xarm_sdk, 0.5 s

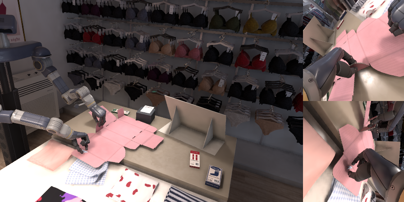R 682 -36 13, 47 -1 -88, -3 100 -2, 12, tips 15 27 124, 15 64 125, 7 44 74, -10 40 66, -21 39 59. L 630 167 66, 1 12 -99, -100 -5 -1, 0, tips 14 -38 124, 23 -49 125, 6 -52 125, -10 -42 56, -22 -42 51. Base. Camera 1460 -783 820, -40 82 -41, 88 46 7
right.set_servo_cartesian([682.0, -36.0, 12.7, -178.5, 28.2, -177.6])
right.set_gripper_position(106)
right.move_thumb(15.2, 26.9, 124.4)
right.move_index(15.3, 64.2, 125.0)
right.move_middle(6.5, 43.6, 74.5)
right.move_ring(-9.8, 40.1, 65.7)
right.move_little(-21.2, 38.9, 59.2)
left.set_servo_cartesian([630.2, 166.8, 66.2, -179.2, 7.1, -86.8])
left.set_gripper_position(0)
left.move_thumb(14.5, -38.3, 123.7)
left.move_index(23.2, -49.2, 125.2)
left.move_middle(6.2, -51.5, 124.8)
left.move_ring(-10.1, -42.5, 56.2)
left.move_little(-21.8, -41.9, 51.2)
base.move(0.0, 0.0, 0.0)

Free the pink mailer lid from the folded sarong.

right.set_servo_cartesian([681.6, -35.7, 9.0, -178.1, 28.0, -177.3])
right.set_gripper_position(0)
right.move_thumb(15.4, 36.8, 124.4)
right.move_index(16.2, 58.2, 125.4)
right.move_middle(6.5, 43.7, 74.8)
right.move_ring(-9.6, 40.2, 65.8)
right.move_little(-20.4, 38.9, 59.6)
left.set_servo_cartesian([630.7, 167.1, 65.4, -179.3, 7.1, -86.8])
left.move_thumb(19.2, -66.3, 110.7)
left.move_index(18.8, -33.4, 117.4)
left.move_middle(4.8, -39.4, 117.8)
left.move_ring(-10.6, -42.0, 56.7)
left.move_little(-21.2, -41.0, 51.9)
base.move(-0.2, 0.1, 0.0)
